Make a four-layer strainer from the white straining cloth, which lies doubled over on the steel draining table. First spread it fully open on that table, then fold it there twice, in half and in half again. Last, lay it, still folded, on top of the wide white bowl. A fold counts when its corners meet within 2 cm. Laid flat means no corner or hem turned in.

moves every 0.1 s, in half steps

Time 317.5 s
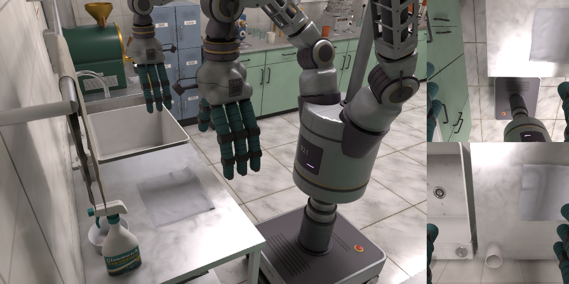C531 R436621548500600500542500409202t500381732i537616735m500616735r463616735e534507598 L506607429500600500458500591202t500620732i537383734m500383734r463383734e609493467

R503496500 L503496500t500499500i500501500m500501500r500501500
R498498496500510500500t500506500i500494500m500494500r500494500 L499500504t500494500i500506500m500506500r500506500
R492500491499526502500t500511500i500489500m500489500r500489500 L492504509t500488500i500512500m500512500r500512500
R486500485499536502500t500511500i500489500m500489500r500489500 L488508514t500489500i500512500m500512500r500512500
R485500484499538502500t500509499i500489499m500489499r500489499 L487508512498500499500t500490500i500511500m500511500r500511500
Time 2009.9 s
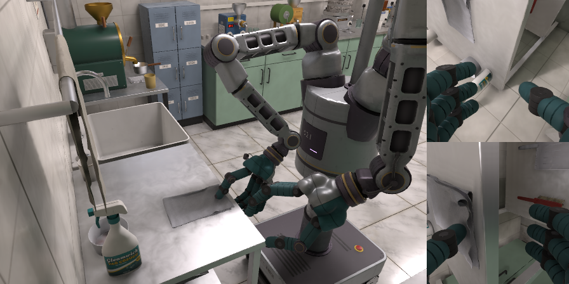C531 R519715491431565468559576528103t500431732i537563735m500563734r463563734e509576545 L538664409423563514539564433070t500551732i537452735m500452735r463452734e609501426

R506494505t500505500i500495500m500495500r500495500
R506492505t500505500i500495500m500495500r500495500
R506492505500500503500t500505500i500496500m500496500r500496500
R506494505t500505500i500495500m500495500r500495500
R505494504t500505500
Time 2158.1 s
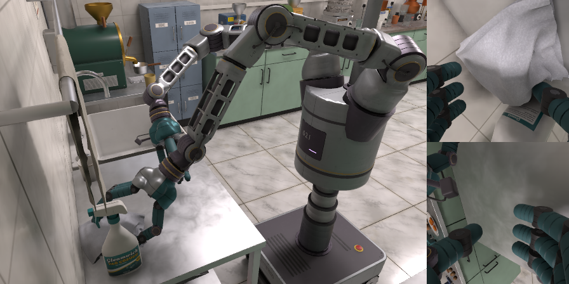C531 R466681489530571436484570570050t500459732i537537735m500537735r463537735e502581630 L424688430432565465573563474118t500575732i537428735m500428735r463429734e545542490

R482486548500514500500t500487500i500514500m500514500r500513500e514494544
R480484551499520502500t500483500i500517500m500517500r500517500e520490557
R477478554497526503500i500513500e525478566
R477478557497530503500t500492500e528470569
R474474557496532505500e530462566
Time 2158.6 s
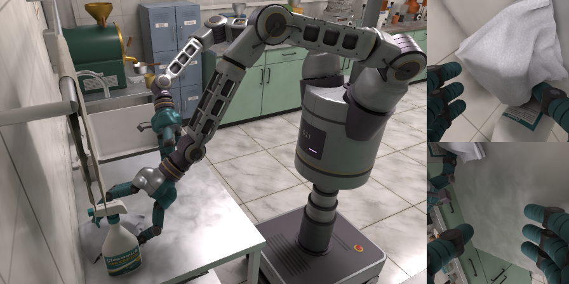C531 R459677503514570430497571571085t500443732i537556735m500556735r463556735e509573647 L424688430432565465573563474118t500575732i537428735m500428735r463429734e545542490

R474472557498534506500e530452557
R473470553498536506500e529448549
R475470550496536505500
R474470549496536505500
R472468547499536504500
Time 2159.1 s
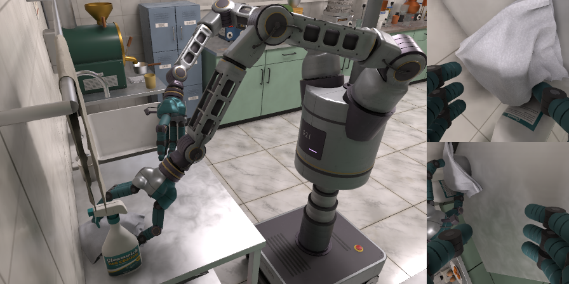C531 R451670517487568428517573566087t500441732i537556735m500556735r463556735e517556660 L424688430432565465573563474118t500575732i537428735m500428735r463429734e545542490

R472468545499536504500
R473470540499532504500
R483480525500520503500 L503496497
R495490509
hold
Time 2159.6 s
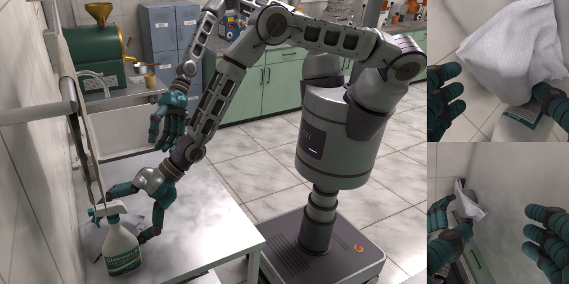C531 R444665525469566432529575560087t500441732i537556735m500556735r463556735e520537657 L424688430432565465573563474118t500575732i537428735m500428735r463429734e545542490

hold
R503496500 L504496501
hold
hold
L505494497
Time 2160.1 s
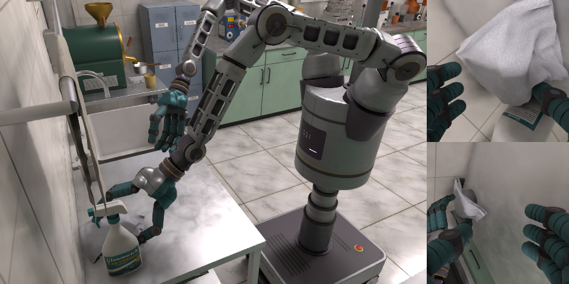C531 R444665525469567432529574560087t500441732i537556735m500556735r463556735e520537657 L424688430432565465573563474118t500575732i537428735m500428735r463429734e545542490

L510494495
L514492496
L515492497
L518490497
L524490497
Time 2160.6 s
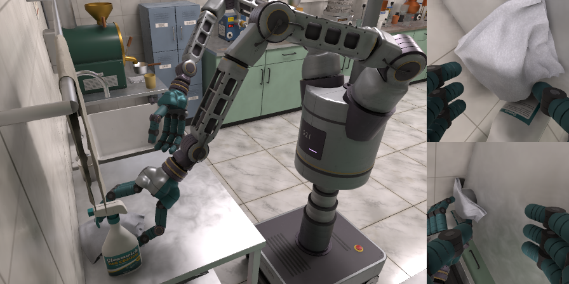C531 R444665525469567432529574560087t500441732i537556735m500556735r463556735e520537657 L427687430432564465573563473118t500575732i537428735m500428735r463429734e546540489

L532492496
L541494496
L548496497
L552496501
L553500503
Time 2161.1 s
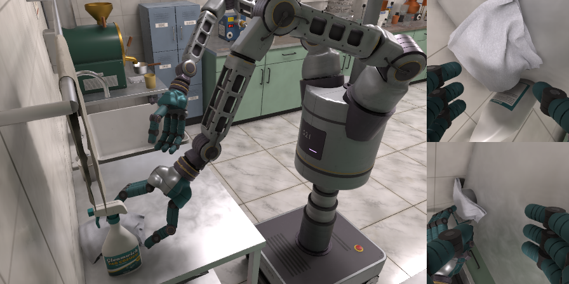C531 R444665525469567432529574560087t500441732i537556735m500556735r463556735e520537657 L438686429432564465573563473118t500575732i537428735m500428735r463429734e548533486

L541500501
L521500500
L507498498
hold
hold
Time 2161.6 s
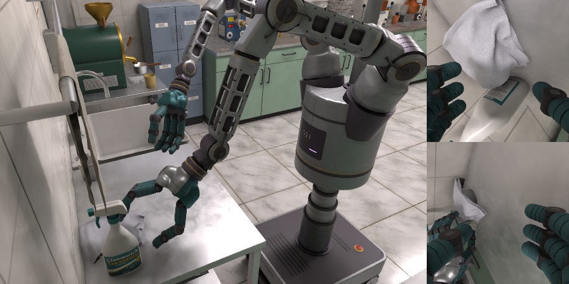C531 R444665525469567432529574560087t500441732i537556735m500556735r463556735e520537657 L443687430432564465573563473118t500575732i537428735m500428735r463429734e549531485

R504494498 L496498505
L490498512
L486500517
L486498517
L484498515
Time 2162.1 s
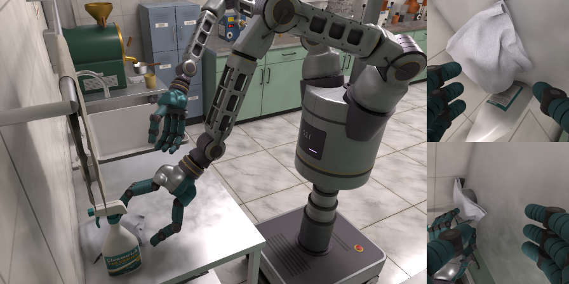C531 R444665525469567432529574560087t500441732i537556735m500556735r463556735e520537657 L440687433432565465573563474118t500575732i537428735m500428735r463429734e548533488

L485496514
L485498514
L487498515
L494498510
hold
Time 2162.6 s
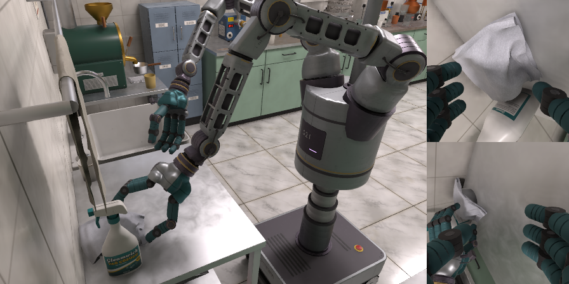C531 R444665525469567432529574560087t500441732i537556735m500556735r463556735e520537657 L436688436432565465573563474118t500575732i537428735m500428735r463429734e547535493

L503496497
hold
hold
L497500500
L492504503
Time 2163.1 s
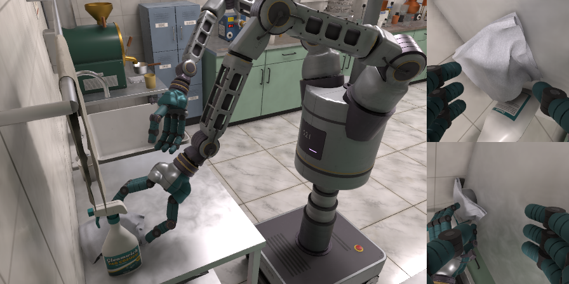C531 R444665525469567432529574560087t500441732i537556735m500556735r463556735e520537657 L435688436432565465573563474118t500575732i537428735m500428735r463429734e547535492

L490508502
L490506499
L496506499
L500504500
L503500500
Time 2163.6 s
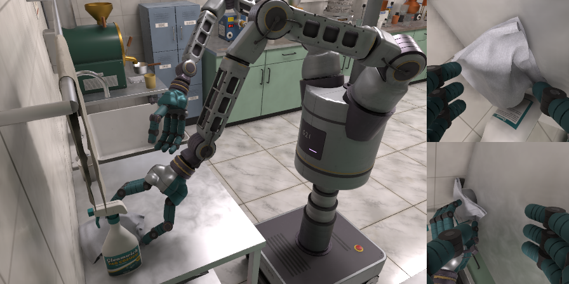C531 R444665525469567432529574560087t500441732i537556735m500556735r463556735e520537657 L433691437432565465573563474118t500574732i537428735m500428735r463429734e545539493

L503500500
L501502498
hold
L504500498
L507500498t500502500
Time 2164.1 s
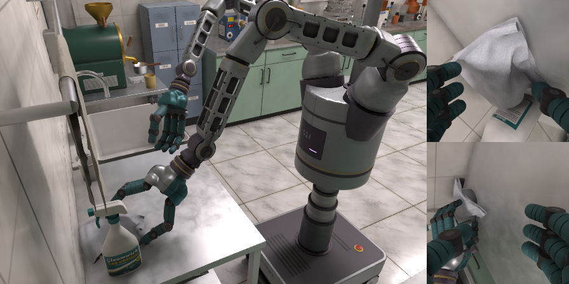C531 R444665525469567432529574560087t500441732i537556735m500556735r463556735e520537657 L433691437433565465574562473117t500573732i537428735m500428735r463429734e545539494

L510500498
L513500498t500503500
L513498498
L513498498t500504500
L513500498
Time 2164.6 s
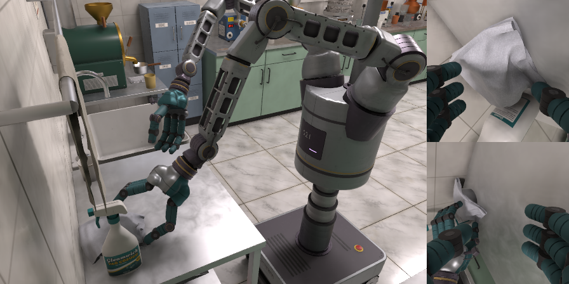C531 R444665525469567432529574560087t500441732i537556735m500556735r463556735e520537657 L435691436432565465573563473116t500573732i537428735m500428735r463429734e546538493

L513500498t500505500
L513500498
L513500498
L513500498t500505500
L513500498t500506500
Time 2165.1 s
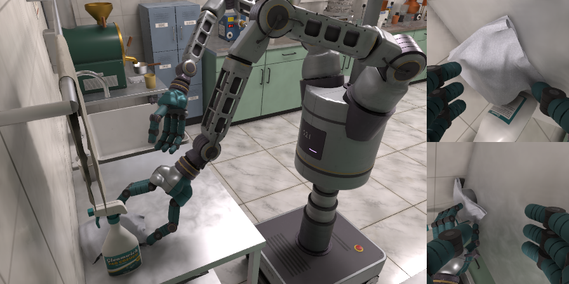C531 R444665525469567432529574560087t500441732i537556735m500556735r463556735e520537657 L437691436432564465573563473117t500573732i537428735m500428735r463429734e546537492

hold
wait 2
Lt500506500
L506498500
L507492501
L508486499
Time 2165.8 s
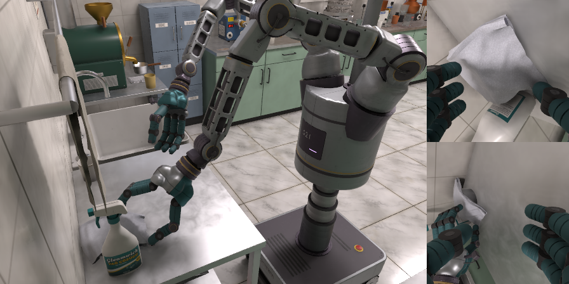C531 R444665525469567432529574560087t500441732i537556735m500556735r463556735e520537657 L438690436432565465573562473119t500576732i537428735m500428735r463429734e546536492

L507482498
L507482495t500499500
L512486492t500496500
L517488486
L520490480
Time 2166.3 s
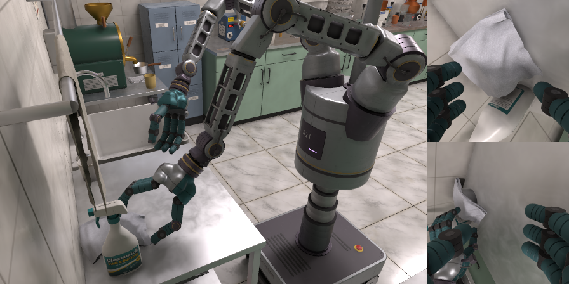C531 R444665525469567432529574560087t500441732i537556735m500556735r463556735e520537657 L440687434432565465573563473120t500576732i537428735m500428735r463429734e548533490

L521492476
L521496476
L519498482
hold
hold
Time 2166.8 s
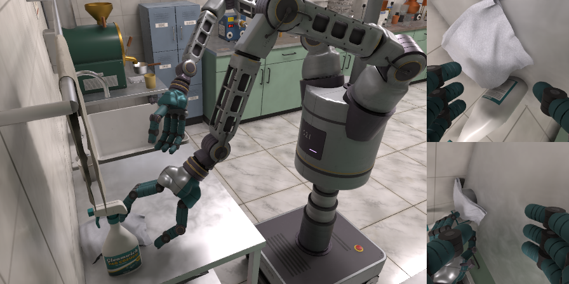C531 R444665525469567432529574560087t500441732i537556735m500556735r463556735e520537657 L444687430432565465573563473119t500575732i537428735m500428735r463429734e549531485

hold
hold
L490500494
L477504490
L468506488
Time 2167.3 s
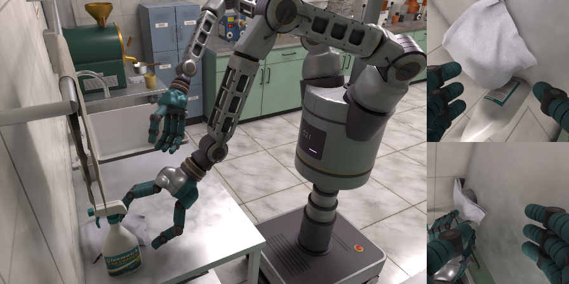C531 R444665525469567432529574560087t500441732i537556735m500556735r463556735e520537657 L441687429432565465573563474119t500575732i537428735m500428735r463429734e549533485

L467506490
L466504494
L467502495
L467502498
L469500499
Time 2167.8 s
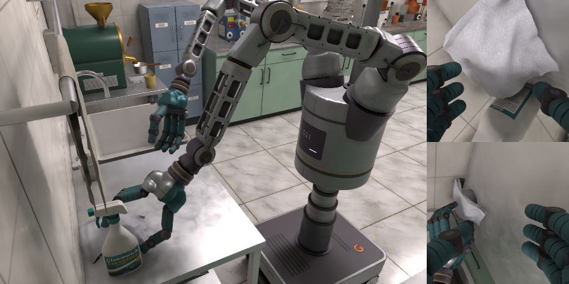C531 R444665525469567432529574560087t500441732i537556735m500556735r463556735e520536657 L431690427432565465574562474119t500575732i537428735m500428735r463429734e546540486

L475500502
L480496501
L485496503
L490498505
L495498506
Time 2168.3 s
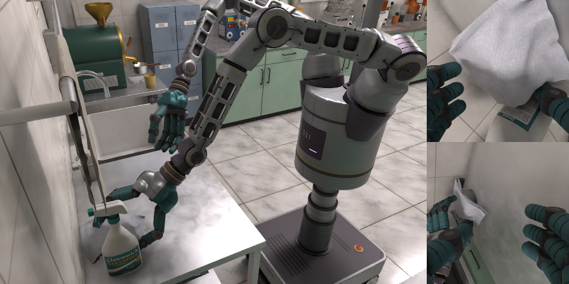C531 R444665525469567432529574560087t500441732i537556735m500556735r463556735e520536657 L425690428432565465574562474119t500575732i537428735m500428735r463429734e545544488

L499496504
L500498503
L503500500
L503502500
L503502500
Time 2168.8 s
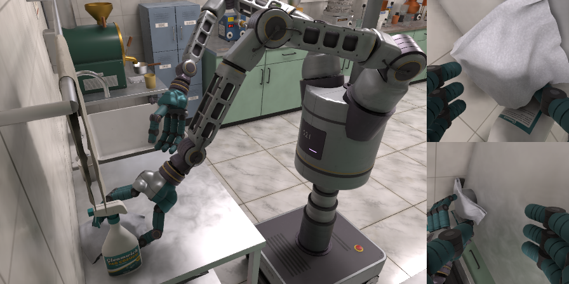C531 R444665525469567432529574560087t500441732i537556735m500556735r463556735e520537657 L425691429432565465573563474118t500574732i537428735m500428735r463429734e544544489

L501502498
hold
hold
hold
L504502501
L506500502t500502500
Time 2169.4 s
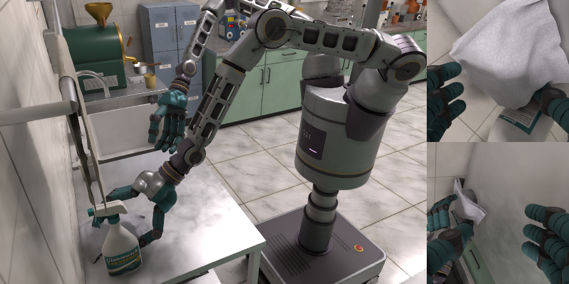C531 R444665525469567432529574560087t500441732i537556735m500556735r463556735e520537657 L425691429433565465574562473117t500573732i537428735m500428735r463429734e544545489

L510500504
L512500505t500503500
L512500505t500504500
L510500504
L511500502
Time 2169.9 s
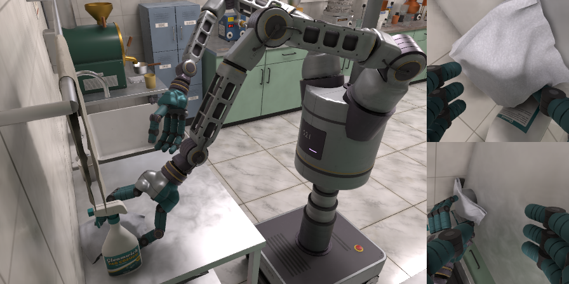C531 R444665525469567432529574560087t500441732i537556735m500556735r463556735e520537657 L426691430432564465573563473116t500572732i537428735m500428735r463429734e545544489

L513500503t500505500
L515500505
L512500505t500506501
L512500505
L512502505
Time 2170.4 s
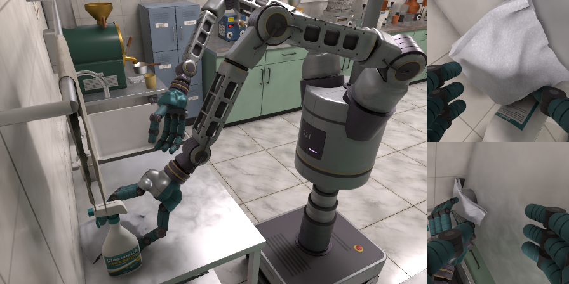C531 R444665525469567432529574560087t500441732i537556735m500556735r463556735e520537657 L428691430432564465573563473117t500574732i537428735m500428735r463429734e545542490

L513502503t500506500
L513504503
hold
hold
L504502501
Lt500507499
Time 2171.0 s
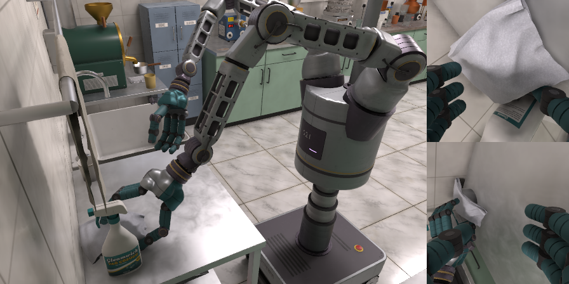C531 R444665525469567432529574560087t500441732i537556735m500556735r463556735e520537657 L430691431432564465573562473117t500574732i537428735m500428735r463429734e545541490

hold
L504500501
L504496498
L504492498
L505490497
L503486497t500503500
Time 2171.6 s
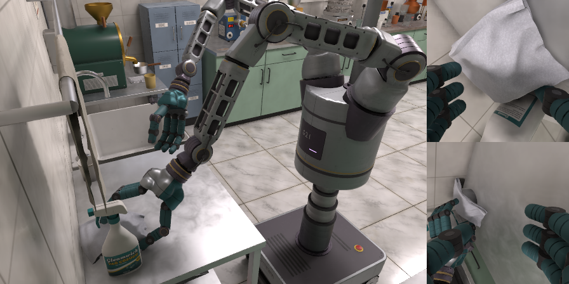C531 R444665525469567432529574560087t500441732i537556735m500556735r463556735e520537657 L430690431432565465573562473122t500579732i537428735m500428735r463429734e545540490

L501484496t500499500
L501484496t500496500
L501484496t500495500
L498484496
L495484496
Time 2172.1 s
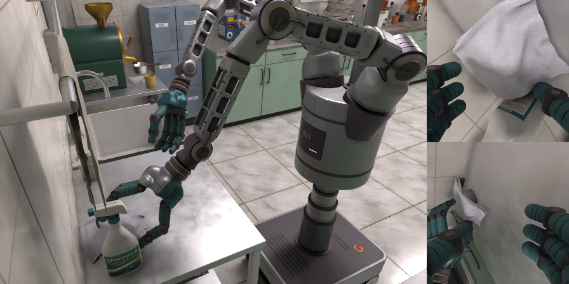C531 R444665525469567432529574560087t500441732i537556735m500556735r463556735e520537657 L429687430432565465573563474119t500576731i537428735m500428735r463429734e546538489

L495486496
L497486495
L500488497
L501492498
hold
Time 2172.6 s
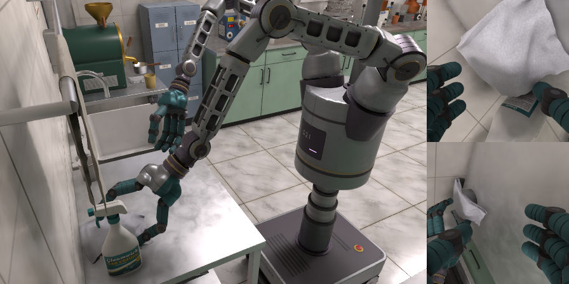C531 R444665525469567432529574560087t500441732i537556735m500556735r463556735e520537657 L428685429432565465573563474119t500575732i537428735m500428735r463429734e547537489

hold
L510496498
L518496494
L528496492
L536498492e507492480
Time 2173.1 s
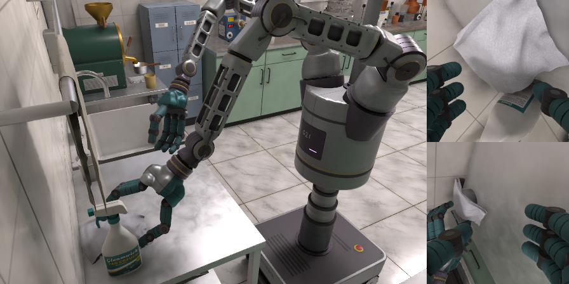C531 R444665525469567432529574560087t500441732i537556735m500556735r463556735e520537657 L432685428432564465573563473119t500575732i537428735m500428735r463429734e547535488

L543500500e507490482
L547502509
L545504521
L543508530
L532512533
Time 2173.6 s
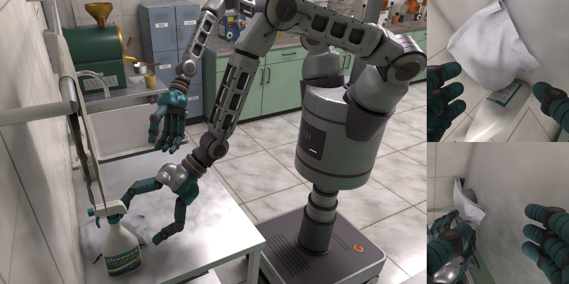C531 R444665525469567432529574560087t500441732i537556735m500556735r463556735e520537657 L443686433432564465573563473119t500575732i537428735m500428735r463429734e549531486

L522512532
L513510527
L510506519
L505500510
hold
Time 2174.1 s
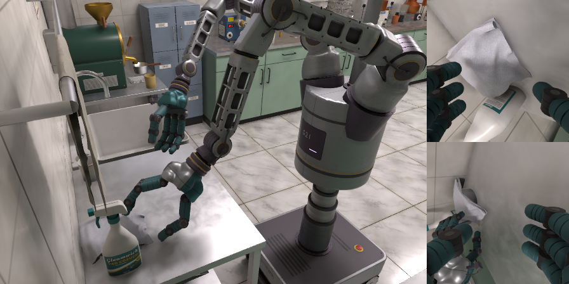C531 R444665525469567432529574560087t500441732i537556735m500556735r463556735e520537657 L445689439432564465573563473119t500575732i537428735m500428735r463429734e548531491

hold
L492500503
L483504507
L481506507
L487504502
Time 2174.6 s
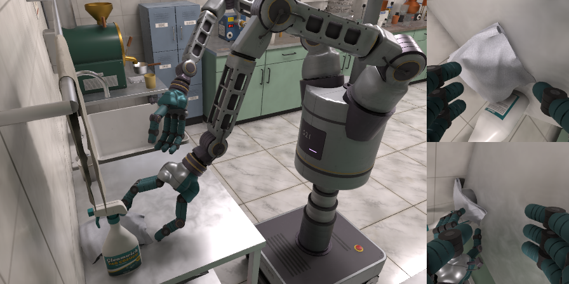C531 R444665525469567432529574560087t500441732i537556735m500556735r463556735e520537657 L442690440432565465573563474119t500575732i537428735m500428735r463429734e547533493

L491502498
L495500496
L495498496
L494498495
L494498495t500500501
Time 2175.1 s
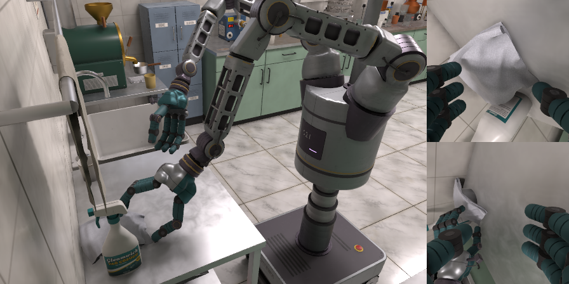C531 R444665525469567432529574560087t500441732i537556735m500556735r463556735e520537657 L439691439432565465574562474118t500574731i537428735m500428735r463429734e546535493

L497498495
L497496495t500501501
L495496493
L494498495t500502500
L494498495
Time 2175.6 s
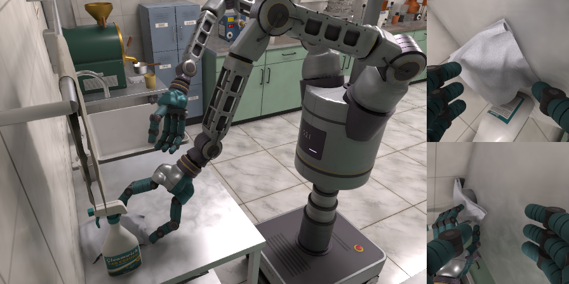C531 R444665525469567432529574560087t500441732i537556735m500556735r463556735e520537657 L438691438433565465574562474117t500573732i537428735m500428735r463429734e546536493

L494498495
L495498493
L497498495t500502500
L497498495
L497498495
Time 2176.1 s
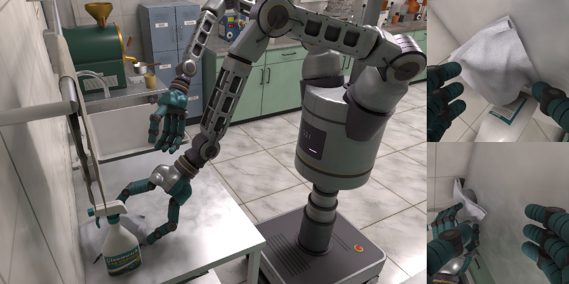C531 R444665525469567432529574560087t500441732i537556735m500556735r463556735e520537657 L436691437433565465574562474117t500574732i537428735m500428735r463429734e546537492

L497498495
hold
Lt500503499
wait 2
L503494500
L503490500
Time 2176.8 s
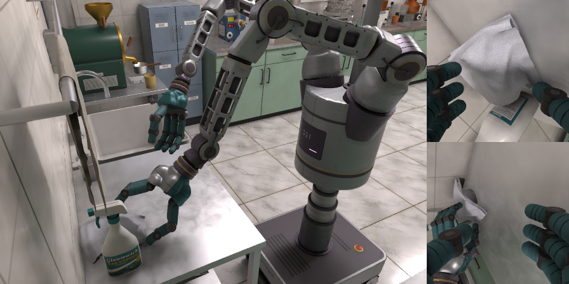C531 R444665525469567432529574560087t500441732i537556735m500556735r463556735e520537657 L435691436432565465574562474119t500575731i537428735m500428735r463429734e546537492

L504484498
L505482497t500499501
L511482494
L516484488
L521488479t500499500
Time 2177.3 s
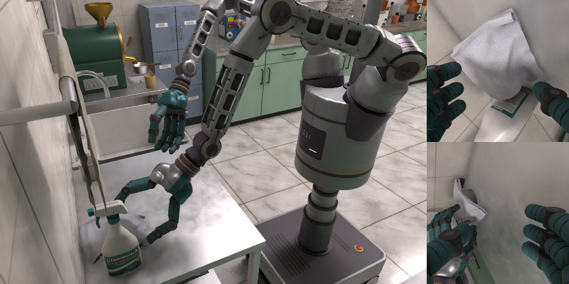C531 R444665525469567432529574560087t500441732i537556735m500556735r463556735e520537657 L437687435432564465573563473119t500575732i537428735m500428735r463429734e547534490

L524492476
L527494475
L528496480
L519496487
hold
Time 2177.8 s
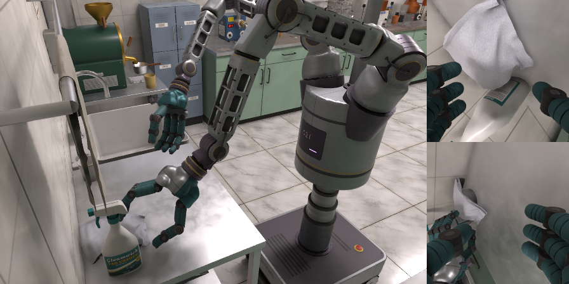C531 R444665525469567432529574560087t500441732i537556735m500556735r463556735e520537657 L443687430432564465573563473118t500574732i537428735m500428735r463429734e549531484

hold
hold
L492500493
L481504489
L472508486
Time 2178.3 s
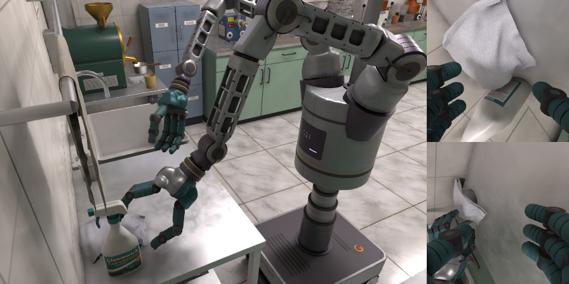C531 R444665525469567432529574560087t500441732i537556735m500556735r463556735e520537657 L440687429432565465573563474118t500574732i537428735m500428735r463429734e549533484

L469506489
L468502494
L467500498
L470502501
L475502502
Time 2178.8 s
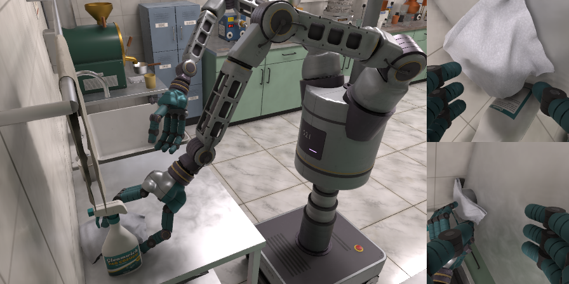C531 R444665525469567432529574560087t500441732i537556735m500556735r463556735e520536657 L431690427432565465574562474118t500574732i537428735m500428735r463429734e546540485

L480500504
L486498504
L492498503
L496500502
L502502501
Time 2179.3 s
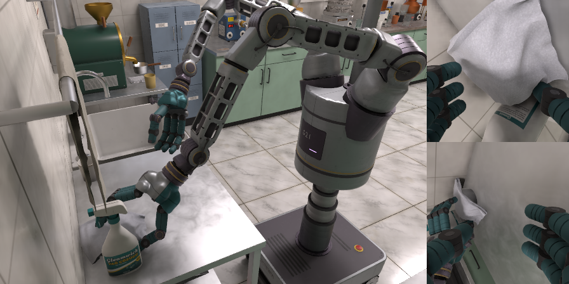C531 R444665525469567432529574560087t500441732i537556735m500556735r463556735e520536657 L427691428432565465573563474118t500574732i537428735m500428735r463429734e545543487

L503502500
hold
L503502500
hold
Lt500502500
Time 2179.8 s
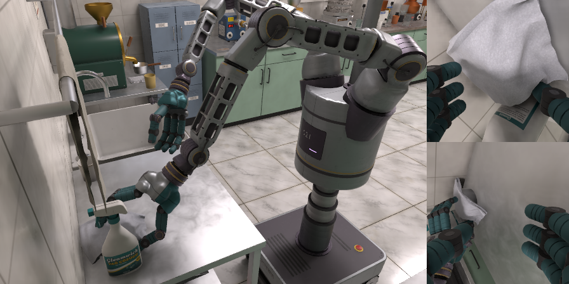C531 R444665525469567432529574560087t500441732i537556735m500556735r463556735e520537657 L427691428432565465574562473117t500573732i537428735m500428735r463429734e545543487

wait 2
L504500498
L507500498
L508500497t500503500
L511500496
L514500496
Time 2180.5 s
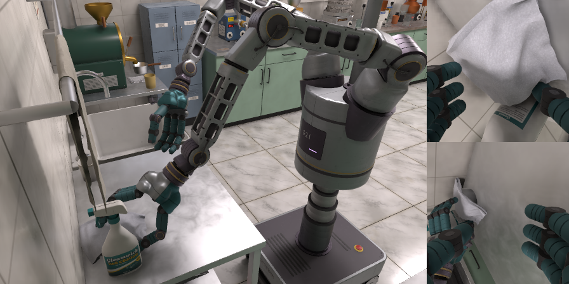C531 R444665525469567432529574560087t500441732i537556735m500556735r463556735e520537657 L428691428432565465573562473117t500573732i537428735m500428735r463429734e545543487

L513502498t500504501
L511500499
L513500501
L513500501t500505500
L513502501t500505500
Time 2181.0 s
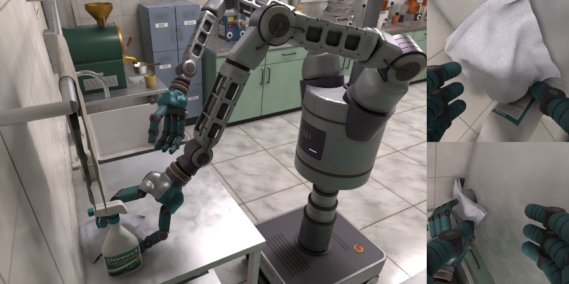C531 R444665525469567432529574560087t500441732i537556735m500556735r463556735e520537657 L430691428432564465573563473116t500573732i537428735m500428735r463429734e546541486

L510502501t500506500
hold
hold
L503498500t500507499
L501494498
L496492499t500507499
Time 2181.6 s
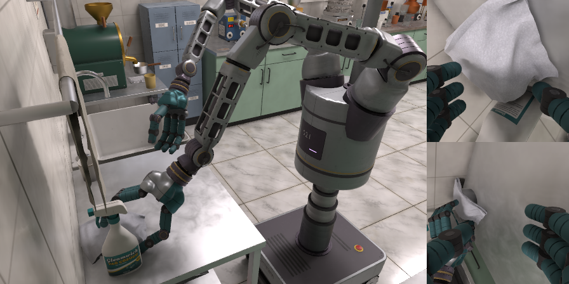C531 R444665525469567432529574560087t500441732i537556735m500556735r463556735e520537657 L430691428432565465573562473119t500575732i537428735m500428735r463429734e546541486

L493494499
L490496502
L492498503t500501500
L493498505
L498498506t500499501
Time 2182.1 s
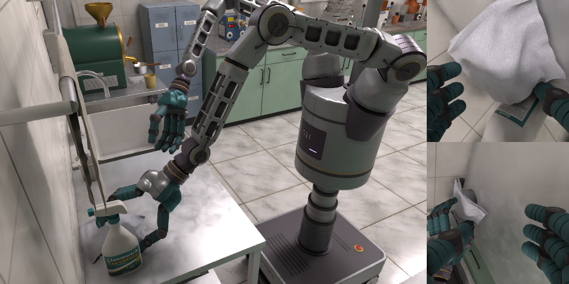C531 R444665525469567432529574560087t500441732i537556735m500556735r463556735e520537657 L428690429433565465574562473122t500579731i537428735m500428735r463429734e545542488

L499500504
L502502501t500498501
L503504500t500498500
L503504500
hold
